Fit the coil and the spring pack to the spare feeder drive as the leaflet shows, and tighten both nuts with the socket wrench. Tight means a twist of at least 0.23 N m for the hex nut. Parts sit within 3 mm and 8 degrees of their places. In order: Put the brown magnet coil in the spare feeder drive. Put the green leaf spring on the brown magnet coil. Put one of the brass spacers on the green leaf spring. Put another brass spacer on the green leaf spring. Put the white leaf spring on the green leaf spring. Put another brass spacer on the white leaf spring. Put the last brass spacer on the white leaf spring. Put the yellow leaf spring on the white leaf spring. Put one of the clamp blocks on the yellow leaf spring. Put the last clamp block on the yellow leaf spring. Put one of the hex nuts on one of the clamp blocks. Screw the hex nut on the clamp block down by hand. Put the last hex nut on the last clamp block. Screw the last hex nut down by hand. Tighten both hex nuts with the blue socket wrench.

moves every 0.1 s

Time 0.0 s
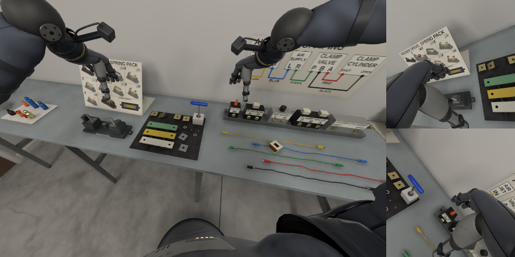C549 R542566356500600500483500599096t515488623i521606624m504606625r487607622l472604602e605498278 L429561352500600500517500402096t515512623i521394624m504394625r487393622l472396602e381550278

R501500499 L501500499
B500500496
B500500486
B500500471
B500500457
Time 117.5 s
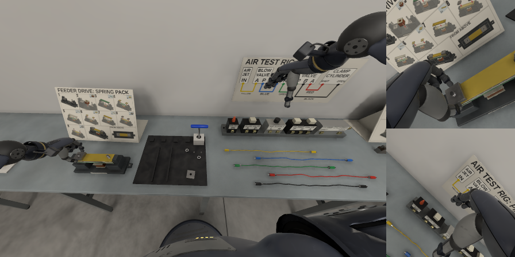C549 R575567350500600500483500599096t515488623i521606624m504606625r487607622l472604602e628522262 L367632327502600500498500400023t516480624i515429626m506455563r490457556l478458551e360559227

Lt500504500i500496500
Lt500507500i500492500m500501505r500502504l500502504
Lt500504500m500501506r500501504l500501503
Lm500500506r500502507l501502506
Lm500500506l500501503
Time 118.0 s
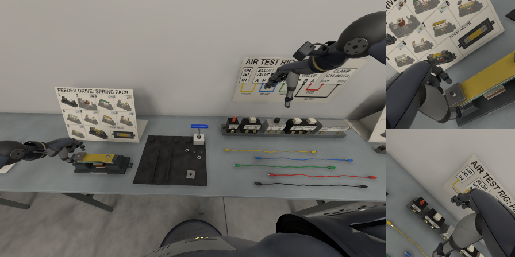C549 R575567350500600500483500599096t515488623i521606624m504606625r487607622l472604602e629522262 L367632327502600500498500400032t515486624i515421626m506456568r490459560l478460554e361559227

Lm500500505r500500504l500500503
Lm500501504r500500502l500500502
Lr500500502
hold
Lr500500502l501500501
L500499499
L500494499
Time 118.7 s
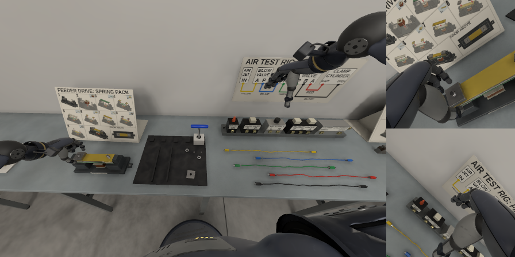C549 R575567350500600500483500599096t515488623i521606624m504606625r487607622l472604602e629522262 L367632327502600500498500400032t515486624i515421626m506457574r490459566l479460559e361559227

L502487500l500501501
L512486499
L524489497500501500500
L538495496
L548499495500501500500e499498504
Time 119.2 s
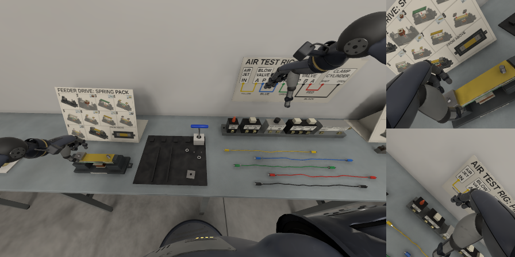C549 R575566350500600500483500599096t515488623i521606624m504606625r487607622l472604602e629522262 L374627326502600500498500400032t515486624i515421626m506457574r490459566l479461560e360558225

L553502495500502500500
L553502495
L553504494500501500500
L552503494500501500500
L552503494500502500500
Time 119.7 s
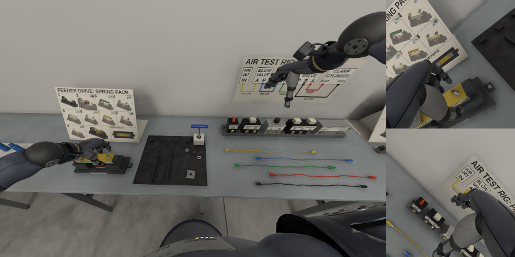C549 R575567350500600500483500599096t515488623i521606624m504606625r487607622l472604602e629522262 L402628323501600501495501400032t515486624i515421626m506457574r490459566l479461560e361560232

L552505494
L552506494499501500500e506512532
L552507494499501500500
L552507495500502500500
L552508494
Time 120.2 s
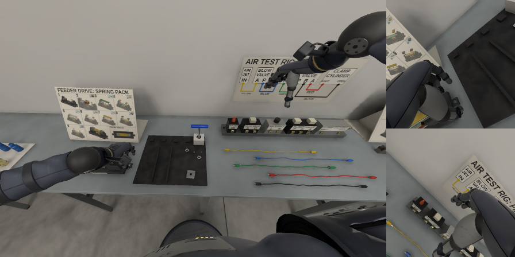C549 R575566350500600500483500599096t515488623i521606624m504606625r487607622l472604602e629522262 L430631320501600500493500400032t515486624i515421626m506457574r490459566l479461560e365568249

L552507494500501500500
L552507494500501500500e524521543
L552507495500502500500
L552507495
L552508494
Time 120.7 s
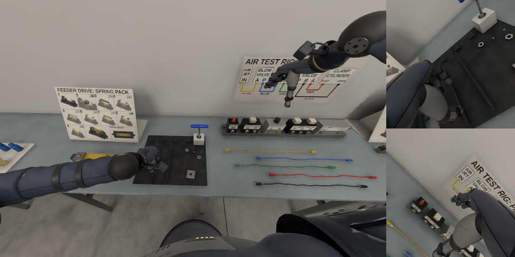C549 R575566350500600500483500599096t515488623i521606624m504606625r487607622l472604602e629522262 L458635317501600500490500400032t515486624i515421626m506457574r490459566l479461560e379580271

L551507494500502500500e542521536
L551507494e545519533
L551507495e548518530
L549507494500501500500
L544507495500502500500
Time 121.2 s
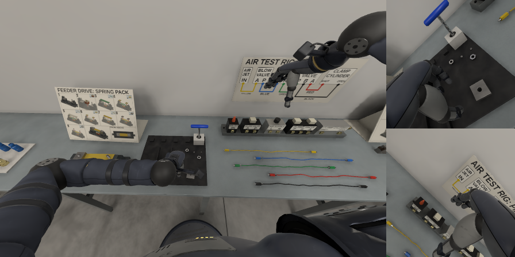C549 R575566350500600500483500599096t515488623i521606624m504606625r487607622l472604602e628522262 L488639313501600500488500401032t515486624i515421626m506457574r490459566l479461560e403591287

L529510496
L514512498
L504508499500500500500
hold
hold
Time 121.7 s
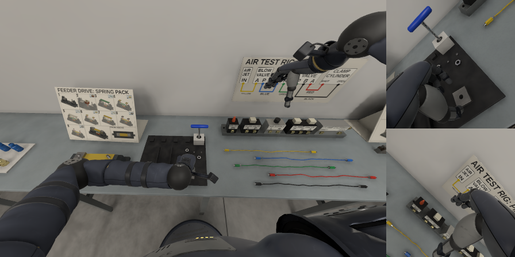C549 R575566350500600500483500599096t515488623i521606624m504606625r487607622l472604602e629522262 L497643312500600500487500401032t515486624i515421626m506457574r490459566l479461560e412596289

L500500500
L500501500
L500506500
L500511499
L500514499500501500500
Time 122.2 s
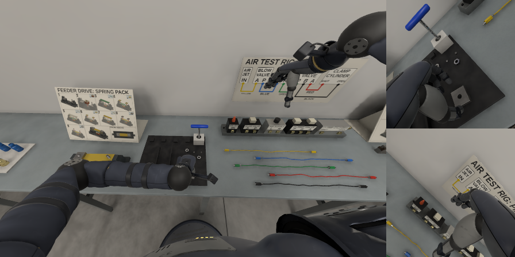C549 R575567350500600500483500599096t515488623i521606624m504606625r487607622l472604602e629522262 L497645312500600500487500401032t515486624i515421626m506457574r490459566l479461560e412597289

L500515500e500503498
L499513500e500501499
L500509500
L500505500
hold
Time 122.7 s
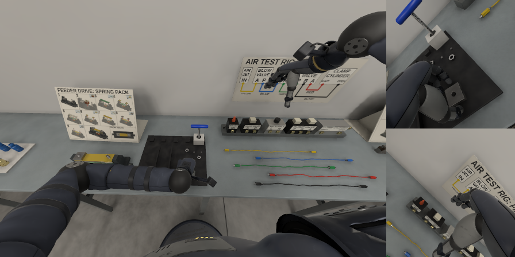C549 R575566350500600500483500599096t515488623i521606624m504606625r487607622l472604602e629522262 L497652312500600500486500401032t515486624i515421626m506457574r490459566l479461560e412598288

hold
Lt500496500i500504500
Lt500495500i500505500
Li500505500
Lt500496500i500506500
Lt500496500i500506500
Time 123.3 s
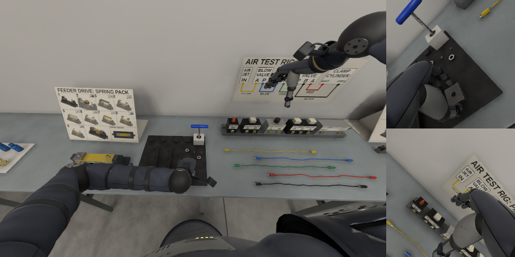C549 R575566350500600500483500599096t515488623i521606624m504606625r487607622l472604602e629522262 L497652312500600500486500401025t516481624i515426626m506457574r490459566l479461560e412598288

Li500506500
Lt500496500i500506500
Li500505499r500500499
Lt500491498i501510497m500500498r500500497l500499498
Lt501486497i502515496m500500497l501500497
Lm500500497r500500497l501499497
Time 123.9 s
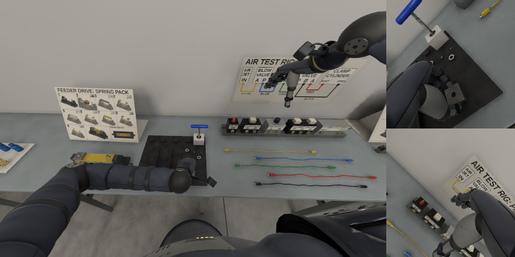C549 R575566350500600500483500599096t515488623i521606624m504606625r487607622l472604602e629522262 L497652312500600500486500401020t516479624i515431625m506457572r490459564l479461558e412598288

Lt501484497i502515497m500500497r500500497l501499497
Li502515496m500500497r500500497
Lm500500497r500500497l500500498
Lm500500497r500500497l500500498
hold
Lt501485497m500500497r500499497l500499498
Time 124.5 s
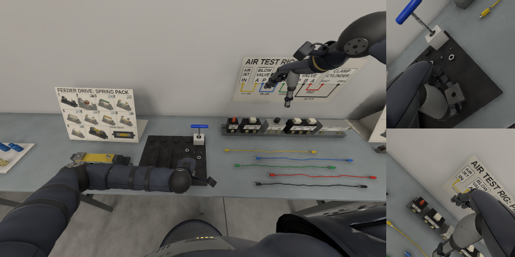C549 R575566350500600500483500599096t515488623i521606624m504606625r487607622l472604602e629522262 L497652312500600500486500401020t516479624i515431625m507457567r490459559l479460553e412598288

L499499500
L498493500
L495486500m500499498r499499498l500499498
L485483502500499500500
L472483504
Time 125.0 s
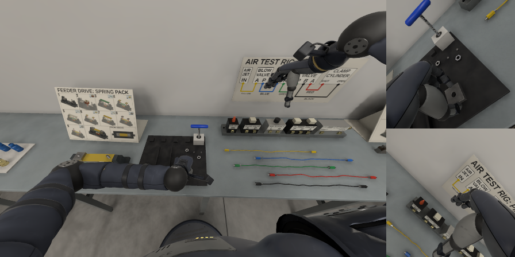C549 R575567350500600500483500599096t515488623i521606624m504606625r487607622l472604602e628522262 L492646313500600500487500401020t516479624i515431625m507456563r490458556l478458551e408596287

L459485506500498500500e462481488
L452487506e456478482
L449487507500498500500e454476476
L449486507e456475472
L449486507500498500500e459474469
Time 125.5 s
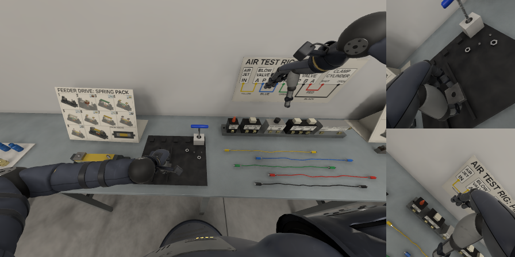C549 R575566350500600500483500599096t515488623i521606624m504606625r487607622l472604602e629522262 L466639316500600500490500401020t516479624i515431625m507456563r490458556l478458551e386584277

L449487507e462474465
L449487507500498500500e465475462
L449487507500498500500e469475461
L449487507500498500500e474475461
L449486508500498500500e478476461
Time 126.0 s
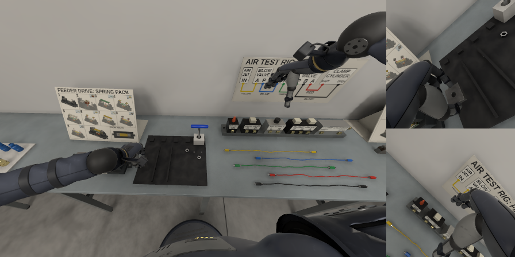C549 R575567350500600500483500599096t515488623i521606624m504606625r487607622l472604602e629522262 L441633320501600500493500400020t516479624i515431625m507456563r490458556l478458551e369571257

L449487507500498500500e482477462
L449487507
L449486507500498500500
L449486507
L452488507500498500500
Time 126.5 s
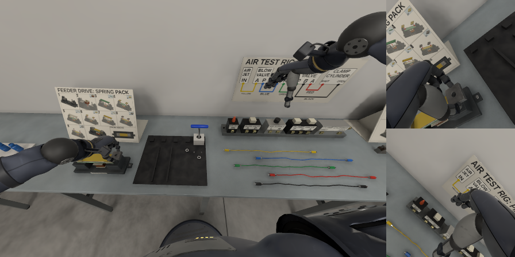C549 R575567350500600500483500599096t515488623i521606624m504606625r487607622l472604602e629522262 L411625324501600500496500400020t516479624i515431625m507456563r490458556l478458551e362561238

L457490506
L473499504500499500500
L488507502
L497508500
L500503500
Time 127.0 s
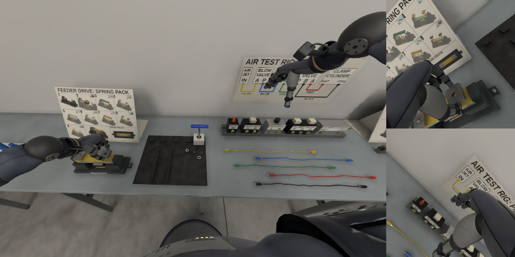C549 R575567350500600500483500599096t515488623i521606624m504606625r487607622l472604602e629522262 L401626326501600500498500400020t516479624i515431625m507456563r490458556l478458551e361559233

hold
hold
L500500500
L500501500
L500503500
L500503500
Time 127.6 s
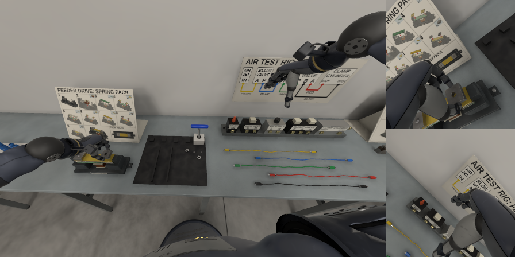C549 R575567350500600500483500599096t515488623i521606624m504606625r487607622l472604602e629522262 L401627326501600500498500400020t516479624i515431625m507456563r490458556l478458551e361560233

L500503499
L501503499
hold
L500500500500501500500
hold
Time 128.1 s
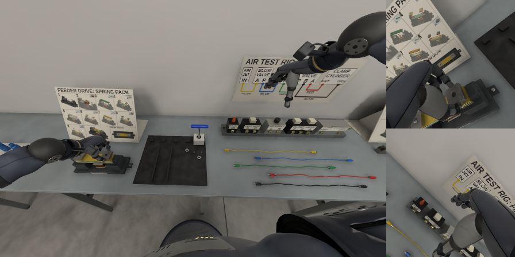C549 R575567350500600500483500599096t515488623i521606624m504606625r487607622l472604602e629522262 L401628326501600500497500400020t516479624i515431625m507456563r490458556l478458551e361560233

hold
L500504500
L501509500
L501510500
L500508500t501488498i501510498r500499500
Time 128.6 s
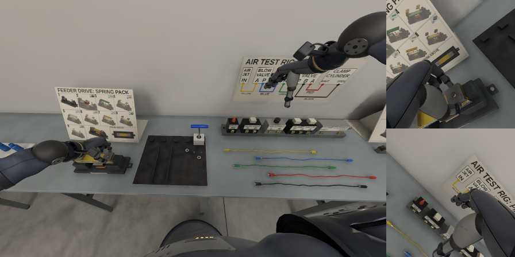C549 R575567350500600500483500599096t515488623i521606624m504606625r487607622l472604602e629522262 L401631326501600500497500400020t516479624i515431625m507456563r490458556l478458551e361561234

Lt500496499i500504499
L500501500t500501500i500499500r500501500
Lt500502500i500498500r500501500
Lt500503500i500497500
Lt500504500i500496500
Lt500507500i500492500m500501505r500501502l500501503
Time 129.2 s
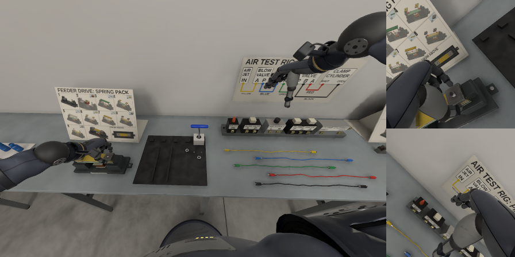C549 R575567350500600500483500599096t515488623i521606624m504606625r487607622l472604602e629522262 L401632326501600500497500400026t515482624i515427626m507456563r490458556l478458551e361561234

Lt500504500m500501507r500501506
Lm500501507r500501505l501502506
Lt500499500m500500506l500501503
Lr500500505
Lm500500503l500500502
